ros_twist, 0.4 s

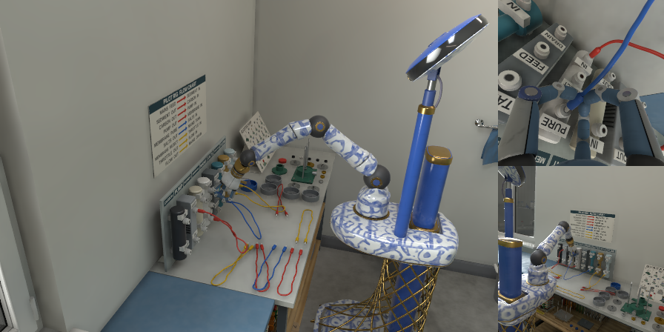R 733 142 212, 53 0 -85, -15 98 -9, 8, tips 0 -15 133, 7 8 130, -5 9 131. Base. Camera 150 1716 1158, 25 -87 -43, -96 -28 2

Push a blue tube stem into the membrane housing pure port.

twist: {linear: {x: 0.010, y: 0.003, z: 0.036}, angular: {x: 0.04, y: 0.04, z: -0.08}}
gripper: {position: 0.012}
thumb: {thumb_x: 0.000, thumb_y: 0.011, thumb_z: -0.014}
index: {index_x: -0.012, index_y: -0.006, index_z: -0.019}
middle: {middle_x: 0.012, middle_y: -0.006, middle_z: -0.019}
cmd_vel: {linear: {x: 0.000, y: 0.000}, angular: {z: 0.000}}
